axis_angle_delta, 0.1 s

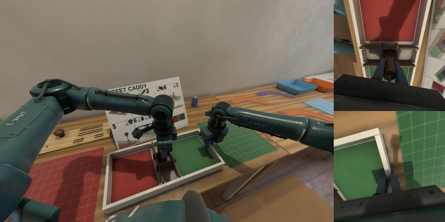R 476 -118 36, 0 0 -100, 50 -87 0, 10. L 362 79 106, 0 0 -100, 95 30 0, 25. Base. Camera 114 17 500, 78 16 -61, 20 -98 0

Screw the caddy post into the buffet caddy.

right position: 0.0 0.0 0.0; rotation: -0.58 -0.67 0.46 0.1; gripper: 0.0
left position: 0.1 0.0 0.2; gripper: 4.0
